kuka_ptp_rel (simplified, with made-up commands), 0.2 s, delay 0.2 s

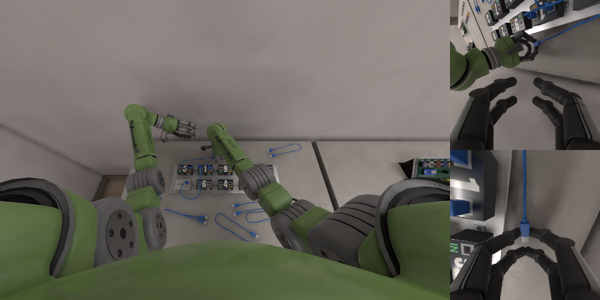R joints -28 13 40 28 30 -96 46, 518 41 33, 1 1 -100, 98 20 1, 8, tips 19 -11 145, 18 13 145, -18 5 145, -18 -4 145. L joints 20 8 44 49 98 -132 -61, 568 176 210, 12 -74 -66, 24 66 -71, 27, tips 19 21 147, 18 -22 147, -18 -21 147, -18 22 147. Torso joints 816. Base. Head 0 60. Camera 102 2 846, 49 0 -87, 0 -100 0

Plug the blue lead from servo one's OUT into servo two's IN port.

R: PTP_REL {A1 4.55, A2 -14.09, A3 8.16, A4 11.92, A5 4.34, A6 3.68, A7 -0.51}
R: GRIP(0.0)
L: PTP_REL {A1 -0.19, A2 -0.51, A3 0.09, A4 0.54, A5 -0.08, A6 0.44, A7 -0.28}
